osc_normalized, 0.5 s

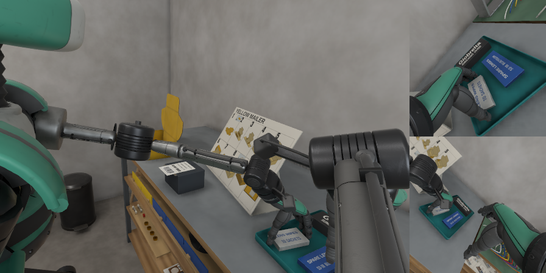R 527 -333 988, 26 6 -97, 94 20 26, 96, tips 15 -12 123, 21 105 124, 4 106 125, -12 107 122, -27 104 103. L 644 -171 801, 1 -1 -100, -95 30 -1, 96, tips 15 10 123, 21 -104 125, 4 -106 125, -13 -106 122, -27 -103 103. Base. Camera 164 -464 1224, 54 79 -29, 83 -55 4

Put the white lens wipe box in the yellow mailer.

[0.000, 0.000, 0.000, 0.000, 0.000, 0.000, -1.00, 0.000, 0.000, 0.000, 0.000, 0.000, 0.000, 0.000, 0.000, 0.000, 0.000, 0.000, 0.000, 0.000, 0.000, 0.000, 0.000, 0.000, 0.000, 0.000, 0.000, 0.000, -0.81, 0.007, -0.001, 0.000, 0.000, 0.001, 0.000, 0.000, 0.048, 0.000, 0.001, 0.050, 0.000, 0.000, 0.009, 0.003, 0.000, 0.000, 0.000]
